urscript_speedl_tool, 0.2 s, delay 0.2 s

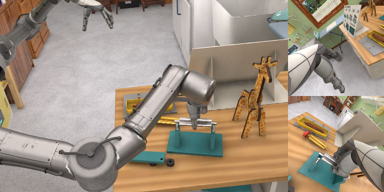R 117 655 811, 0 100 0, 20 0 98, 21, tips 15 32 134, 26 68 135, 7 69 135, -11 46 60. L -256 492 1343, 0 100 0, -98 0 -17, 104, tips 9 10 133, 25 -112 135, 6 -113 135, -11 -113 131. Camera 758, -5 55 83, 100 8 0

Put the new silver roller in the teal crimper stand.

speedl(in_tool([-0.003, -0.003, 0.019, 0.00, 0.00, 0.00]), a=5) # right
rq_move(240) # right
set_thumb([0.000, 0.000, 0.000]) # right
set_index([0.000, 0.000, 0.000]) # right
set_middle([0.000, 0.000, 0.000]) # right
set_ring([0.000, 0.000, 0.000]) # right
speedl(in_tool([0.000, 0.000, 0.000, 0.00, 0.00, 0.00]), a=5) # left
rq_move(0) # left
set_thumb([0.000, 0.000, 0.000]) # left
set_index([0.000, 0.000, 0.000]) # left
set_middle([0.000, 0.000, 0.000]) # left
set_ring([0.000, 0.000, 0.000]) # left
